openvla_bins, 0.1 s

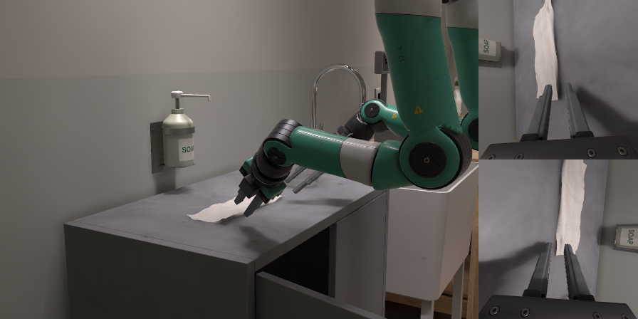R 128 57 1296, -74 64 20, -59 -77 24, 20. L 11 91 1111, -27 49 83, 60 76 -25, 20. Base. Camera 325, -1 -98 -17

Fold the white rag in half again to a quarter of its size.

129 127 128 129 128 128 63 128 126 127 129 123 124 65 128 128 128
